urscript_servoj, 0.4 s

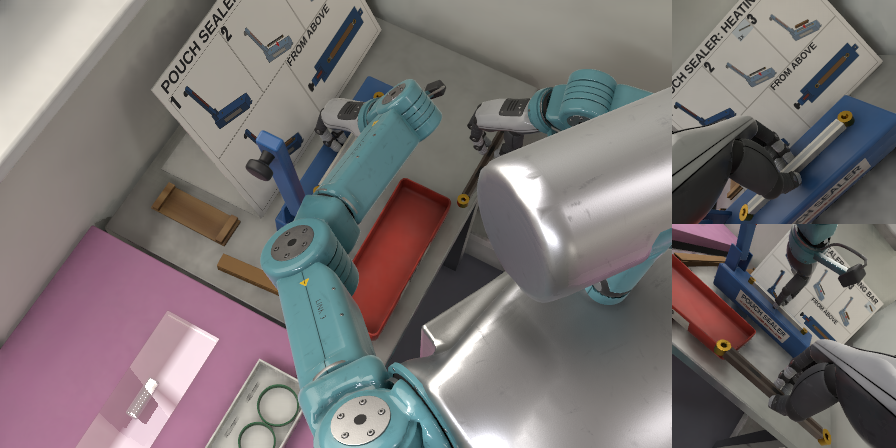R joints 8 48 -27 119 35 -58 14, 406 -233 70, 0 0 -100, 89 46 0, 9, tips 15 34 124, 20 58 126, 4 58 125. L joints 62 -10 -81 57 17 -86 95, 535 -47 77, -1 0 -100, -90 -44 0, 13, tips 17 -32 124, 22 -60 125, 5 -60 125. Torso joints 339. Base. Camera -54 350 1294, 36 -23 -91, -55 -84 -1
servoj([0.1395, 0.8301, -0.4658, 2.0816, 0.6041, -1.0086, 0.2401]) # right
rq_move(232) # right
set_thumb([0.015, 0.034, 0.124]) # right
set_index([0.020, 0.058, 0.126]) # right
set_middle([0.004, 0.058, 0.125]) # right
servoj([1.0793, -0.1690, -1.4058, 0.9938, 0.2972, -1.5053, 1.6547]) # left
rq_move(220) # left
set_thumb([0.017, -0.032, 0.124]) # left
set_index([0.022, -0.060, 0.125]) # left
set_middle([0.005, -0.060, 0.125]) # left
set_torso([0.339])
set_base([0.000, 0.000, 0.0000])

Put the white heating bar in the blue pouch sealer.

servoj([0.1400, 0.8296, -0.4662, 2.0826, 0.6029, -1.0102, 0.2410]) # right
rq_move(255) # right
set_thumb([0.015, 0.049, 0.119]) # right
set_index([0.020, 0.047, 0.122]) # right
set_middle([0.004, 0.052, 0.123]) # right
servoj([1.1459, -0.0436, -1.4768, 1.2651, 0.3975, -1.5936, 1.6800]) # left
rq_move(167) # left
set_thumb([0.015, -0.021, 0.124]) # left
set_index([0.021, -0.071, 0.125]) # left
set_middle([0.005, -0.072, 0.125]) # left
set_base([0.000, 0.000, -0.0001])
